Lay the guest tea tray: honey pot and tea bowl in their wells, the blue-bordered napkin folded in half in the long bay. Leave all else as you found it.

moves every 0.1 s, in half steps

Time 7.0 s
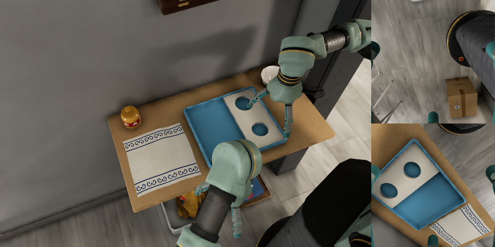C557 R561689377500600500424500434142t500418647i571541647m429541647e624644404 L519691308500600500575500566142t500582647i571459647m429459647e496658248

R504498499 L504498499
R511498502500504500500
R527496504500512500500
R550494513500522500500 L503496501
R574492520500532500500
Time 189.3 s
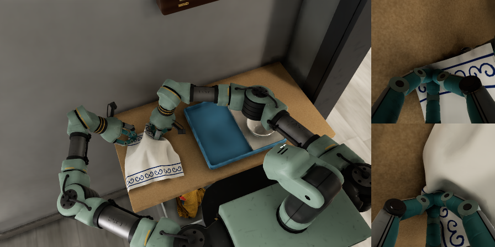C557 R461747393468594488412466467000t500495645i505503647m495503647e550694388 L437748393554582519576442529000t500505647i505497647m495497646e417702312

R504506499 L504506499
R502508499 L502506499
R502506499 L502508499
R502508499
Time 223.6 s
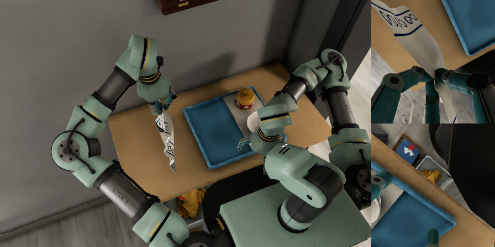C557 R551723355500600500415500447116t500434647i557533647m443533647e599673404 L473686380509600503593491534000t500510645i507498644m497497642e429655327

hold
hold
hold
hold
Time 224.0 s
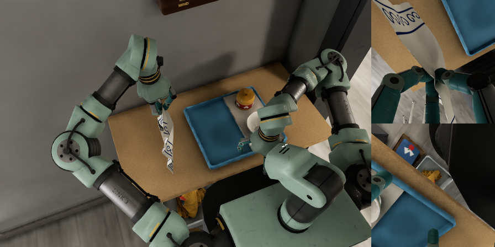C557 R551723355500600500415500447116t500434647i557533647m443533647e599673404 L473686380509600503593491534000t500510645i507498644m497497642e429655327

hold
hold
hold
hold
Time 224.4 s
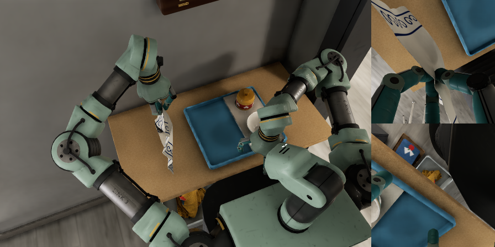C557 R551723355500600500415500447116t500434647i557533647m443533647e599672404 L473686380509600503593491534000t500510645i507498644m497497642e429655327

hold
hold
hold
hold
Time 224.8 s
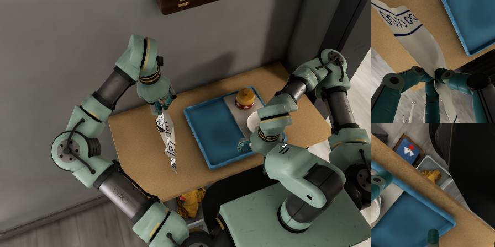C557 R551723355500600500415500447116t500434647i557533647m443533647e599672404 L473686380509600503593491534000t500510645i507498644m497497642e429655327

hold
hold
hold
hold
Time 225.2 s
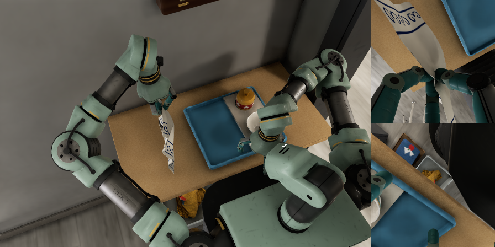C557 R551723355500600500415500447116t500434647i557533647m443533647e599672404 L473686380509600503593491534000t500510645i507498644m497497642e429655327

hold
hold
hold
hold
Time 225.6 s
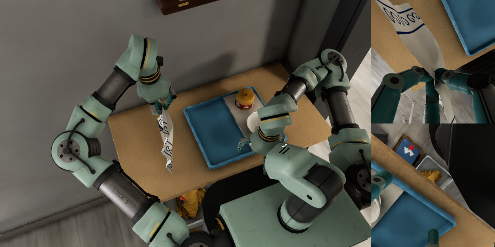C557 R551723355500600500415500447116t500434647i557533647m443533647e599672404 L473686380509600503593491534000t500510645i507498644m497497642e429655327

hold
hold
hold
hold
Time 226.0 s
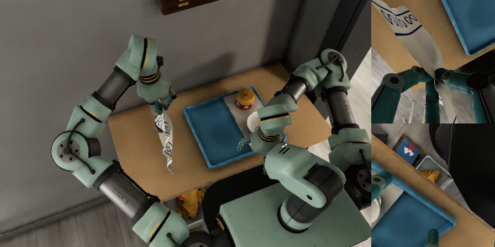C557 R551723355500600500415500447116t500434647i557533647m443533647e599672404 L473686380509600503593491534000t500510645i507498644m497497642e429655327

hold
hold
hold
hold
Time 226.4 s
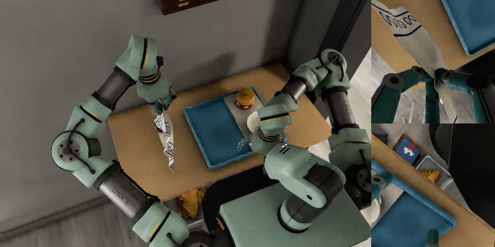C557 R551723355500600500415500447116t500434647i557533647m443533647e599672404 L473686380509600503593491534000t500510645i507498644m497497642e429655327

hold
hold
hold
hold
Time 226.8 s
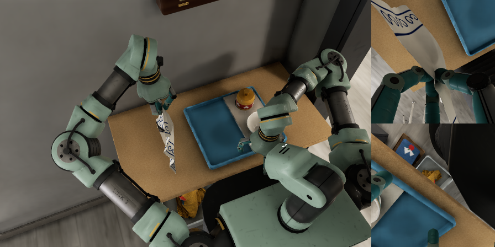C557 R551723355500600500415500447116t500434647i557533647m443533647e599672404 L473686380509600503593491534000t500510645i507498644m497497642e429655327

hold
hold
hold
hold
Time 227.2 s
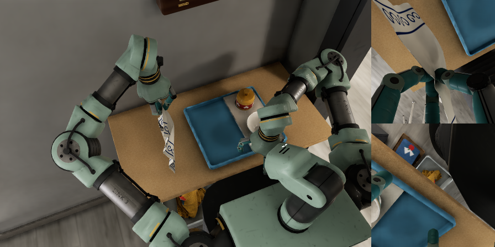C557 R551723355500600500415500447116t500434647i557533647m443533647e599672404 L473686380509600503593491534000t500510645i507498644m497497642e429655327

hold
hold
hold
hold
hold
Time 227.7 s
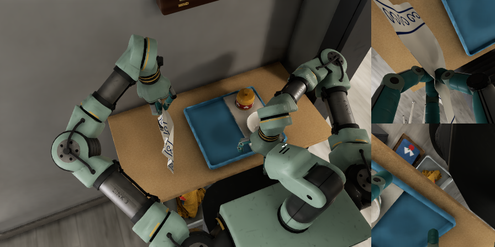C557 R551723355500600500415500447116t500434647i557533647m443533647e599672404 L473686380509600503593491534000t500510645i507498644m497497642e429655327

hold
hold
hold
hold
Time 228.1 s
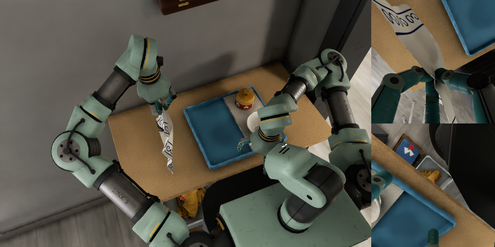C557 R551723355500600500415500447116t500434647i557533647m443533647e599672404 L473686380509600503593491534000t500510645i507498644m497497642e429655327

hold
hold
hold
hold
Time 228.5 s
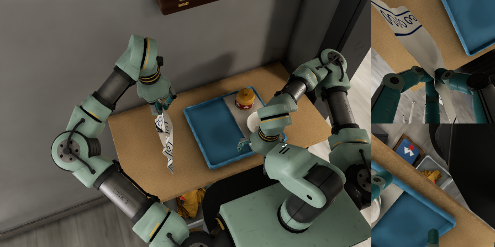C557 R551723355500600500415500447116t500434647i557533647m443533647e599672404 L473686380509600503593491534000t500510645i507498644m497497642e429655327

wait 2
L510498503501500502500
L519498505
L535498512503498503500
L547500516503498503500
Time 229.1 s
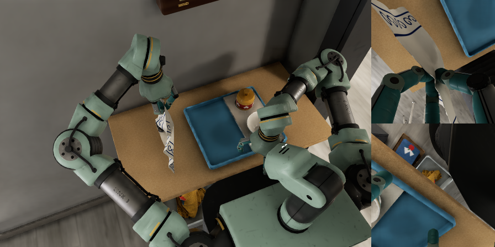C557 R551723355500600500415500447116t500434647i557533647m443533647e599672404 L475686381508600503593491535000t500510645i507498644m497497642e430654329

L554500518506498504500
L554502518506498504500
L554502518506496504500
L554502518e535508540
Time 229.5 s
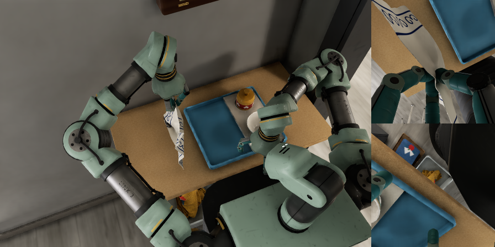C557 R551723355500600500415500447116t500434647i557533647m443533647e599672404 L482686384506600506593492536000t500510645i507498644m497497642e435654335

L554504518505498502500
L554504518505498502500
L552506518
L553504520505498502500
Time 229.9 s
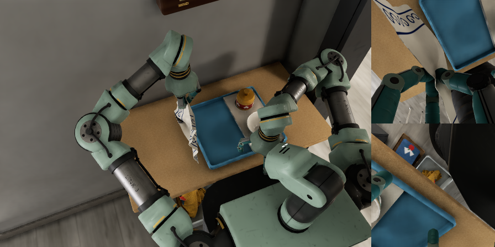C557 R551723355500600500415500447116t500434647i557533647m443533647e599672404 L491687388504600508593493537000t500510645i507498644m497497642e441655340

L554506522
L557506521505500502500
L559508520
L561510519505500502500
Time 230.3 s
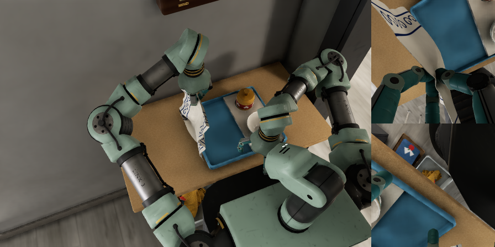C557 R551723355500600500415500447116t500434647i557533647m443533647e599672404 L501689392503599511593493537000t500510645i507498644m497497642e448655346

L557512519
L551514516505500502500e540518532
L539518513
L530522510
